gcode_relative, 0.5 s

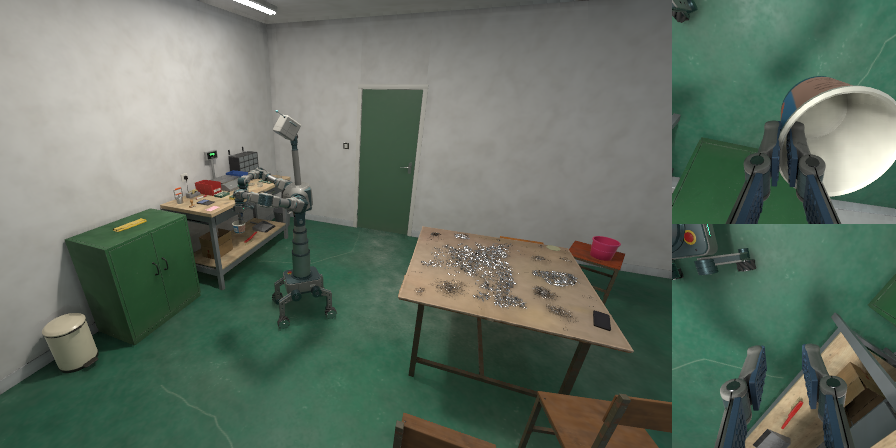R 434 -205 1043, 1 0 -100, 100 -7 1, 30. L 484 155 1042, 5 11 -99, 37 92 12, 4. Base. Camera 485 2432 1958, -29 -87 -39, -95 31 1

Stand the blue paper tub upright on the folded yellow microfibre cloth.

T1 G91 G1 X0.0 Y-0.4 Z-0.1
T2 G91 G1 X0.0 Y-0.4 Z0.1 A0.0 B0.0 C0.0 S0.0
M100 (base) 103.4 9.4 -6.0
